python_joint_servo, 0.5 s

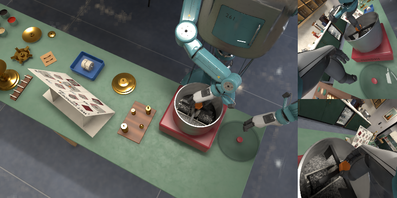R joints 73 -7 -92 66 45 -108 132, 480 -4 250, -1 -1 -100, 50 -87 0, 31, tips 15 22 124, 21 68 125, 4 68 125. L joints 42 55 -43 100 78 -61 -24, 475 258 283, 0 0 -100, -60 80 0, 56, tips 15 -11 124, 21 -82 125, 4 -82 125. Torso joints 436. Base. Camera 987 14 1360, -35 -20 -92, -47 88 -2
right.servo_j([1.266, -0.118, -1.612, 1.146, 0.781, -1.886, 2.296])
right.gripper.move(0.031)
right.move_thumb(0.015, 0.022, 0.124)
right.move_index(0.021, 0.068, 0.125)
right.move_middle(0.004, 0.068, 0.125)
left.servo_j([0.733, 0.957, -0.758, 1.742, 1.361, -1.068, -0.415])
left.gripper.move(0.056)
left.move_thumb(0.015, -0.011, 0.124)
left.move_index(0.021, -0.082, 0.125)
left.move_middle(0.004, -0.082, 0.125)
torso.move(0.436)
base.move(0.000, 0.000, 0.000)

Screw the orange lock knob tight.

right.servo_j([1.267, -0.117, -1.613, 1.152, 0.782, -1.888, 2.294])
right.gripper.move(0.040)
right.move_thumb(0.015, 0.016, 0.124)
right.move_index(0.021, 0.074, 0.125)
right.move_middle(0.004, 0.075, 0.125)
left.servo_j([0.732, 0.958, -0.758, 1.743, 1.361, -1.068, -0.415])
left.gripper.move(0.055)
left.move_thumb(0.015, -0.012, 0.124)
